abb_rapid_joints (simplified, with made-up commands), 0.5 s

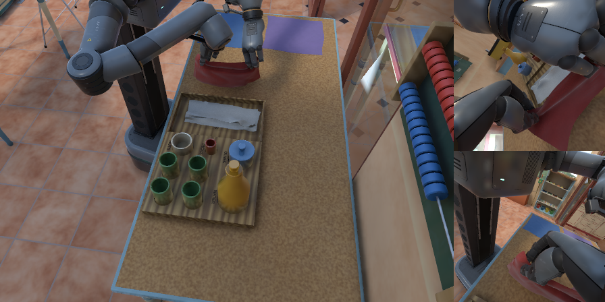R joints 24 76 -20 138 120 -83 -39, 320 -156 128, -26 -7 -96, -25 97 0, 0, tips 22 39 123, 24 55 123, 6 50 120, -13 40 67. L joints 92 45 -91 120 58 -44 32, 484 -112 136, 24 7 -97, -27 96 0, 0, tips 23 -40 123, 24 -56 124, 6 -49 120, -13 -40 67. Torso joints 598. Base. Camera 736 -952 836, -22 54 -81, 92 39 0
T_ROB_R: MoveAbsJ [23.7,76.0,-20.1,137.9,119.7,-82.6,-38.9], v10, fine, tool0;
T_ROB_R: g_MoveTo 0.0;
T_ROB_R: Set_thumb [21.5,39.1,123.2];
T_ROB_R: Set_index [24.3,55.1,122.8];
T_ROB_R: Set_middle [5.6,50.1,120.1];
T_ROB_R: Set_ring [-13.1,40.1,67.0];
T_ROB_L: MoveAbsJ [91.8,45.0,-90.9,120.5,57.5,-43.7,32.1], v10, fine, tool0;
T_ROB_L: g_MoveTo 0.0;
T_ROB_L: Set_thumb [22.9,-39.7,123.3];
T_ROB_L: Set_index [24.3,-56.1,124.3];
T_ROB_L: Set_middle [5.6,-49.1,119.5];
T_ROB_L: Set_ring [-13.1,-40.5,66.7];
Set_torso [598.4];
Set_base [0.0,0.0,0.0];

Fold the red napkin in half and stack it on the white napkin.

T_ROB_R: MoveAbsJ [23.0,76.5,-19.6,137.4,120.0,-82.7,-39.9], v10, fine, tool0;
T_ROB_R: Set_thumb [21.6,44.0,121.6];
T_ROB_R: Set_index [24.3,50.1,120.8];
T_ROB_R: Set_middle [5.6,49.5,119.6];
T_ROB_R: Set_ring [-13.1,40.1,67.1];
T_ROB_L: MoveAbsJ [92.4,44.0,-91.3,119.6,57.6,-43.5,32.5], v10, fine, tool0;
T_ROB_L: g_MoveTo 0.4;
T_ROB_L: Set_thumb [23.3,-43.6,122.1];
T_ROB_L: Set_index [24.3,-50.1,122.3];
T_ROB_L: Set_middle [5.6,-48.8,119.3];
T_ROB_L: Set_ring [-13.1,-40.4,67.3];
